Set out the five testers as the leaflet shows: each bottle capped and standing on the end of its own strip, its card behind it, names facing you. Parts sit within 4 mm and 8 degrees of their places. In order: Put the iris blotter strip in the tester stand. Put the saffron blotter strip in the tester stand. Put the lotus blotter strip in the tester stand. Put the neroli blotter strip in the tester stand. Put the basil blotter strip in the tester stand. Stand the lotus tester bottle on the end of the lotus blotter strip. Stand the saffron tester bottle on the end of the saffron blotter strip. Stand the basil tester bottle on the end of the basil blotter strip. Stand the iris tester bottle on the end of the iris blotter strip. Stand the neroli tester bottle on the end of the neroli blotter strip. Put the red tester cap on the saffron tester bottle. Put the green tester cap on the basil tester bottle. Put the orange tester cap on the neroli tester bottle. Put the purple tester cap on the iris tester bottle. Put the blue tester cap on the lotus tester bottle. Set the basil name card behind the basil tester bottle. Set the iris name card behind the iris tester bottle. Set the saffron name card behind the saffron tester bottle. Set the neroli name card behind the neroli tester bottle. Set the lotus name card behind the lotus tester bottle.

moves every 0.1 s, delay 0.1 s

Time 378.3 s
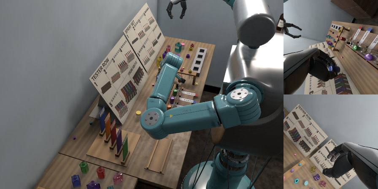C542 R546663590500600500402500517035t514522625i524573626m506572626e633648593 L521704505456589514471500404015t516468624i524439625m506439625e515680410

R500489500e500489499 Le507491496
R499491500e499494499
R499493500 L500499500
R500496500
hold
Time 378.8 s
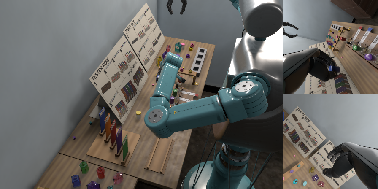C542 R546658590500600500402500517035t514522625i524573626m506572626e632645592 L521704505456589514471501404015t516468624i524439625m506439625e518677409

hold
hold
L504499502
L519500512500501500500
L536500523500502500500
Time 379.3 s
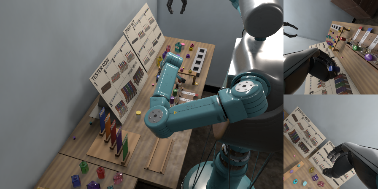C542 R546658590500600500402500517035t514522625i524573626m506572626e632645592 L522704506456589514471501404015t516468624i524439625m506439625e518678411

L545500529500503500500
L545502529500504500500
L541514525500504500500
L535526519500504500500
L522532511500503500500
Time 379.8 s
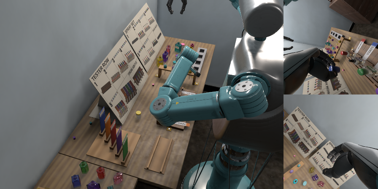C542 R546658590500600500402500517035t514522625i524573626m506572626e632645592 L544708520457589516465500406015t516468624i524439625m506439625e526683429

L509530504
L502519500501501500500
hold
hold
L500500500
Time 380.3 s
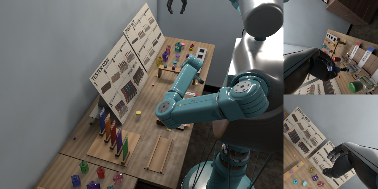C542 R546658590500600500402500517035t514522625i524573626m506572626e632645592 L548718522457589518463501407015t516468624i524439625m506439625e528687428

hold
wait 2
L499505500499500497500
L498510500498500494500
L498513500498500495500
L500512500
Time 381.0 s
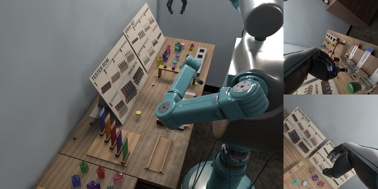C542 R546658590500600500402500517035t514522625i524573626m506572626e632645592 L548721522462591516463501407015t516468624i524439625m506439625e529688427

L501507500
R500500500
hold
hold
L499500500
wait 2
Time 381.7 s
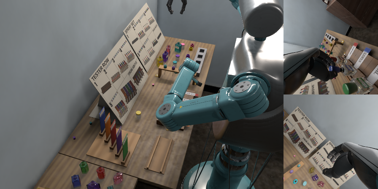C542 R546658590500600500402500517035t514522625i524573626m506572626e632645592 L548724522462591516463501407015t516468624i524439625m506439625e529689427

hold
L500505500
L500510500
L500510500
L500508500
L500507500
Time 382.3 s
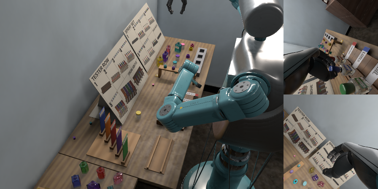C542 R546658590500600500402500517035t514522625i524573626m506572626e632645592 L548727522462591516463501407015t515468624i524439625m506439625e530690426

L500509499
Lt503490497i499505499
hold
L499500500
L500496500
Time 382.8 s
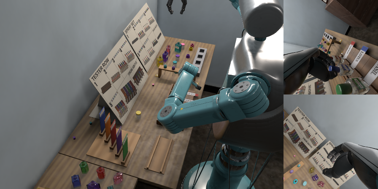C542 R546658590500600500402500517035t514522625i524573626m506572626e632645592 L548729522462591516463501407015t516468624i524439626m506439625e531691426

L500496500
hold
hold
hold
hold
hold
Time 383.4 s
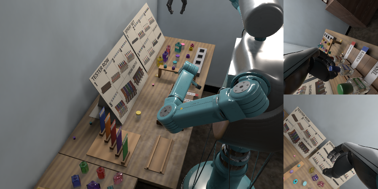C542 R546658590500600500402500517035t514522625i524573626m506572626e632645592 L548728522463591516463501407015t517468624i524438626m506439625e530691426

hold
L500500500
L500501500
hold
L500501500
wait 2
Lt500492498i499504499m500504499
Lt500497500i500502500m500501500
Lt500501500i500499500m500499500
Lt500501500i500499500m500499500
Lt500502500i500498500m500498500
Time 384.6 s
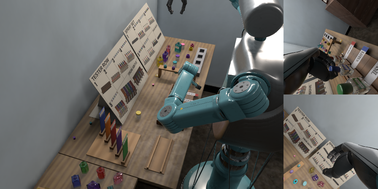C542 R546658590500600500402500517035t514522625i524573626m506572626e632645592 L548728522462591516463501407018t517470624i524437626m506437626e530691426

Lt500502500i500497500m500497500
Lt500506500i500493500m500493500
Lt499508500i500491500m500491500
hold
Lt499503500
hold
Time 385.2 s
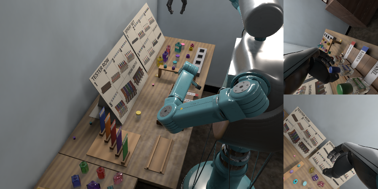C542 R546658590500600500402500517035t514522625i524573626m506572626e632645592 L548728522462591516463501407034t516478624i524428626m506429626e531691426

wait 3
L500498500
L500485500500499500500
L499471499501497499500
L494465493502491498500e491489499
L487468483503485496500
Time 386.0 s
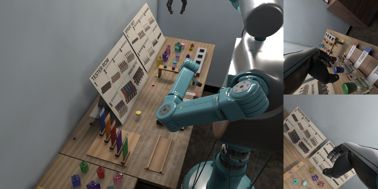C542 R546658590500600500402500517035t514522625i524573626m506572626e632645592 L548722522463591516465502406036t515479624i524427626m506427626e529689427

L479478471503482496500
L473488462503481496500
L469492457503482496500
L468493456503482496500
L469495455503482496500
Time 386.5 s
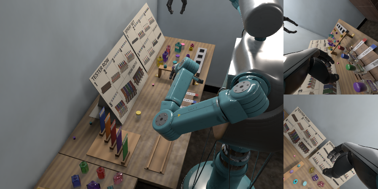C542 R546658590499600500402499517035t514522625i524573626m506572626e632645592 L537711506465593510495509401036t515479624i524427626m506427626e526689413

L471495456503481496500
L471495456503481496500
L471495457503482496500
L470495456503482496500e504491456
L469494456503482496500e505487456
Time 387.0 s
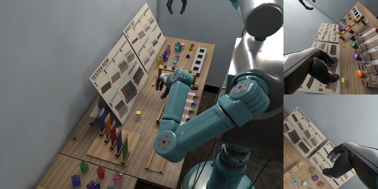C542 R546658590499600500402499517035t514522625i524573626m506572626e632645592 L521708482470595506529515405036t515479624i524427626m506427626e527689389

L468495455503482495500
L467495455503482496500
L468496455503481496500
L469496456504481496500
L469495456504482496500
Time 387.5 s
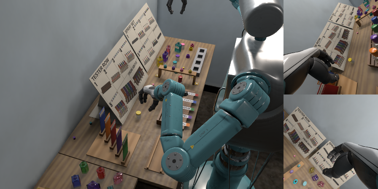C542 R546658590499600500402499517035t514522625i524573626m506572626e632645592 L504706455477597503563517424036t515479624i524427626m506427626e534680363

L469495455503482496500
L469495455503482496500
L470497456503482496500
L474503460503482496500
L479510467503482496500e509487486
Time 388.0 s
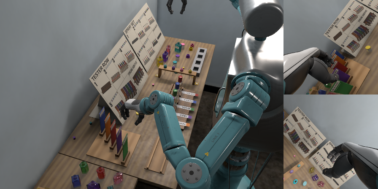C542 R546658590499600500402499517035t514522625i524573626m506572626e632645592 L489703434483599503583516447036t515479624i524427626m506427626e540670350

L486519480503485496500
L493524491502489498500
L499518497501494499500
hold
hold
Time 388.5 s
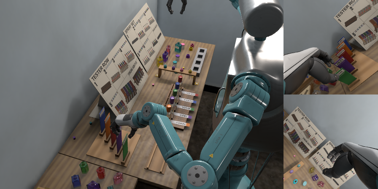C542 R546658590500600500402500517035t514522625i524573626m506572626e632645592 L483712424488599504594513469036t515479624i524427626m506427626e543670347

hold
hold
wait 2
L501510499t500494500i499507500m500506500
L501519499
L501519499t500494500i500507500m500506500
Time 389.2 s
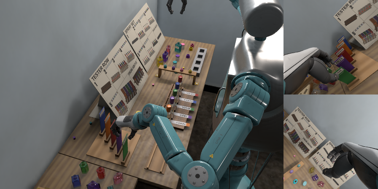C542 R546658590500600500402500517035t514522625i524573626m506572626e632645592 L484715424488599504594513469031t515476625i524430626m506430626e543670347

L501514500t500495500i500505500m500506500
L501508500t500498499i500503499m500502499
Lt500494498i499505498m500504498
Lt499500500i500501500m500501500
Lt500497500i500502500m500503500
Lt500502501i501500501m500500501
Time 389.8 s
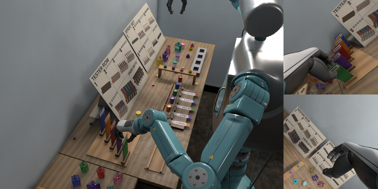C542 R546658590500600500402500517035t514522625i524573626m506572626e632645592 L484720424488599504594513469016t515469624i524438625m506438625e544672348

Lt500497500i500505500m500505500
Lt500497500i500505500
Lt500496500i500506500m500505500
Lt500497500i500506500m500505500
Lt500497500i500506500m500505500
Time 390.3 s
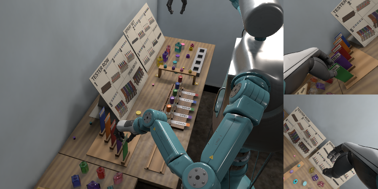C542 R546658590500600500402500517035t514522625i524573626m506572626e632645592 L484720424488599504594513469007t515466624i524444626m506443625e544672347

Lt500497501m500505500
Lt500496501m500504500
Lt500495500
Lt500497499i499503499m500501499
Lt500494497i499505498m500503498
Lt500493497i499506498
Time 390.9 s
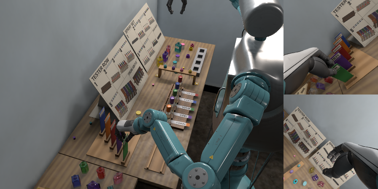C542 R546658590500600500402500517035t514522625i524573626m506572626e632645592 L484720424488599504594513469000t515462625i524448626m507448626e544672347

Lt501491497i499506498m499504498
hold
hold
Li498504499
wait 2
Lt500492497
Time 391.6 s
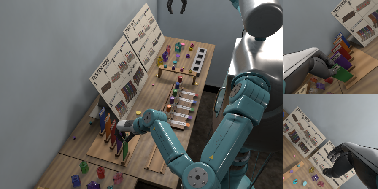C542 R546658590500600500402500517035t514522625i524573626m506572626e632645592 L484720424488599504594513469000t515462624i524449626m506449625e544672348

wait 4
L499485500
L500471502
L506463511
L513466523
L520477536499500499500
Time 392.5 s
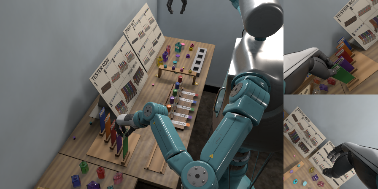C542 R546658590500600500402499517035t514522625i524573626m506572626e632645592 L486708427488599504594513469000t515462624i524450626m506449625e540671350

L524489544
L526495547
L527497547e479523550
L528496548e480518554
L529495548500500499500
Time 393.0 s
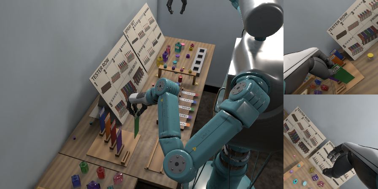C542 R546658590500600500402500517035t514522625i524573626m506572626e632645593 L498703450489599503594512469000t515462624i524450626m506449625e529684375

L529495548
L529496548
L528496547e495504559
L527495547e488486554
L527496547500501499500e481467549
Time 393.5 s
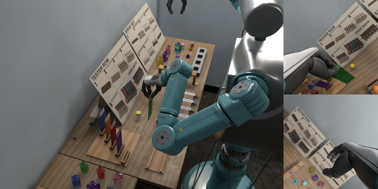C542 R546658590500600500402500517035t514522625i524573626m506572626e632645592 L514700476489599504594511469000t515462624i524450626m506449625e523686406

L528497546e484460549
L529497546500500499500e493464551
L529497547e502471553
L528502547e508475550
L526510543e511476543
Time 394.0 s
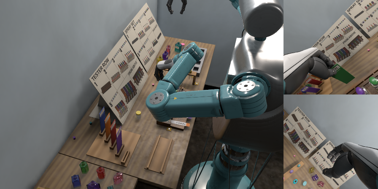C542 R546658590500600500402500518035t514522625i524573626m506572626e632645592 L527699498490599503594510469000t515462624i524450626m506449625e519671428

L517520528e507481526
L507526512e503494510
L501519503e501502500
L500507500
L500501500500500499500
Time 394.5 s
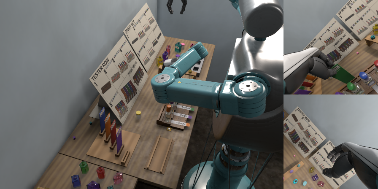C542 R546658590500600500402500517035t514522625i524573626m506572626e632645592 L534708511490599503594510469000t515462624i524450626m506449625e523664440

hold
L500500500
hold
hold
L499505500501499500500
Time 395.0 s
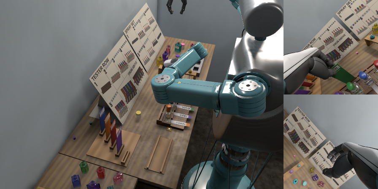C542 R546658590500600500402500517035t514522625i524573626m506572626e632645592 L534708511491600503595509469000t515462624i524450626m506449625e523665440

L498509500
L498509500501499499500
L499506500
hold
L500501500
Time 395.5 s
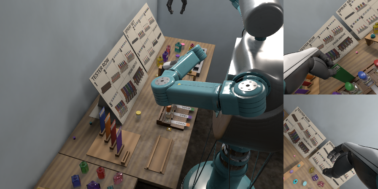C542 R546658590500600500402500517035t514522625i524573626m506572626e632645592 L534712511492600504595509470000t515462624i524450626m506449625e523667439

hold
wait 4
L500501501
L499502501
L500502501
L500502501
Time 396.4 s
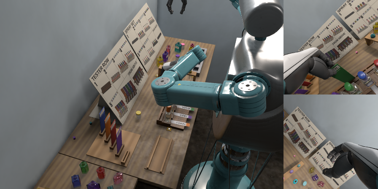C542 R546658590500600500402500517035t514522625i524573626m506572626e632645592 L533712512492600504595509470000t515462624i524450626m506449625e523667439

L500502500
L500503500
L500504499
L500506499
L500507500
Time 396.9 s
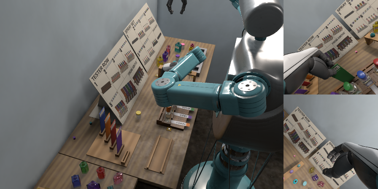C542 R546658590500600500402500517035t514522625i524573626m506572626e632645592 L534714512492600504595509470000t515462624i524450626m506449625e523668439

L500508500
L500506500
L500504500
L500503500
hold
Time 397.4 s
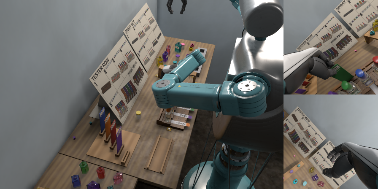C542 R546658590500600500402500517035t514522625i524573626m506572626e632645592 L534717512492600504595509470000t515462624i524450626m506449625e524670439

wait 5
Lt501496499i499502499m500502499
Lt499500500i500499500m500501500
Lt500501500m500499500
Lt500502500i500498500m500498500
Lt500502500i500498500m500497500
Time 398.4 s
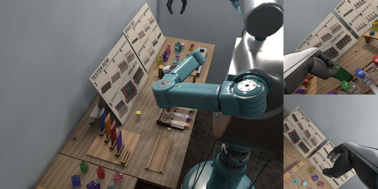C542 R546658590500600500402500517035t514522625i524573626m506572626e632645592 L534717512492600504595509470000t515464624i524448626m506448625e524670439

Lt500503500i500497500m500497500
Lt500507500i500489500m500491500
Lt500505500i500489500
Lt501502500i500492500m500493500
Li500498500
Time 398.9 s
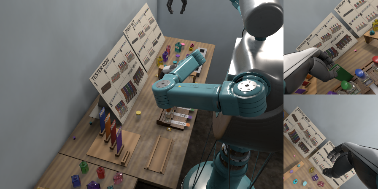C542 R546658590500600500402500517035t514522625i524573626m506572626e632645592 L534717512492600504595509470017t515470624i524437626m506438625e524670439

hold
hold
L500492500
L500479500e496488503
L497468495e492482499
L491464486500500501500e486474491
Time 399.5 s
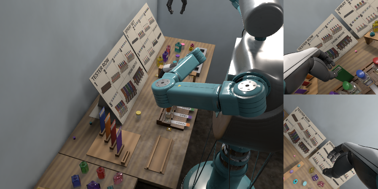C542 R546658590500600500402500517035t514522625i524573626m506572626e632645592 L534713512492600504595509470017t515469624i524437626m506437625e523668439

L482471475e481472478
L474486465e480481463
L469496459e481491452
L468500456499500500500e485496448
L468500456499500501500e489496446
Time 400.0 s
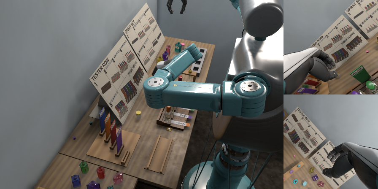C542 R546658590500600500402499517035t514522625i524573626m506572626e632645592 L522702495491599504595510470017t515469624i524437626m506437625e512657418

L468500457e493494444
L468500457e497494443
L468500458500500500500
L468500458500501501500
L469500458
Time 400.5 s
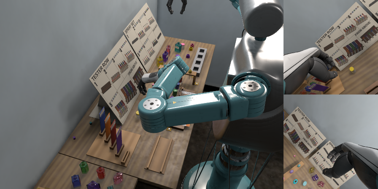C542 R546658590500600500402500517035t514522625i524573626m506572626e632645592 L507702474490599504595511470017t515469624i524437626m506437625e511655394

L469500458
L468500457
L468501458
L468500459500500501500
L469503460
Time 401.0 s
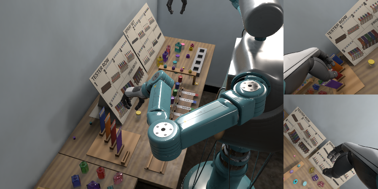C542 R546658590499600500402499517035t514522625i524573626m506572626e632645592 L490702451489599504594511469017t515469624i524437626m506437625e520653368

L470510461
L477519469
L486526482500500501500
L494523493e502504498
L498512498
